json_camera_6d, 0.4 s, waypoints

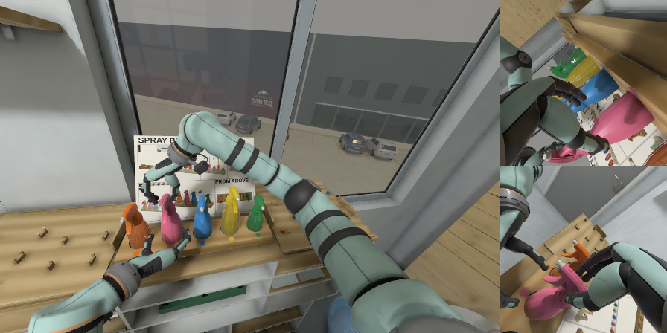R -219 81 422, -11 86 49, -96 3 -27, 28, tips 13 18 104, 18 58 106, 3 58 105. L -210 177 426, -26 -34 91, -96 3 -26, 64, tips 13 -1 104, 18 -78 105, 3 -78 105. Base. Head -31 19. Camera 489, 11 -87 -49
{"right": {"position": [-0.219, 0.081, 0.422], "rotation": [0.251, 0.502, -0.828, -0.962, 0.034, -0.271], "gripper": 0.028, "thumb": [0.013, 0.018, 0.104], "index": [0.018, 0.058, 0.106], "middle": [0.003, 0.058, 0.105]}, "left": {"position": [-0.210, 0.177, 0.426], "rotation": [-0.061, 0.941, 0.334, -0.964, 0.031, -0.262], "gripper": 0.064, "thumb": [0.013, -0.001, 0.104], "index": [0.018, -0.078, 0.105], "middle": [0.003, -0.078, 0.105]}, "base": [0.000, 0.000, 0.000], "head": [-0.548, 0.337]}

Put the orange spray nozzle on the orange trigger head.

{"right": {"position": [-0.218, 0.080, 0.421], "rotation": [0.251, 0.502, -0.828, -0.962, 0.034, -0.271], "gripper": 0.033, "thumb": [0.013, 0.017, 0.104], "index": [0.018, 0.063, 0.106], "middle": [0.004, 0.062, 0.105]}, "left": {"position": [-0.209, 0.175, 0.425], "rotation": [-0.062, 0.941, 0.334, -0.964, 0.030, -0.263], "gripper": 0.065, "thumb": [0.012, -0.001, 0.104], "index": [0.018, -0.078, 0.105], "middle": [0.003, -0.078, 0.105]}, "base": [0.000, 0.000, 0.000], "head": [-0.548, 0.337]}
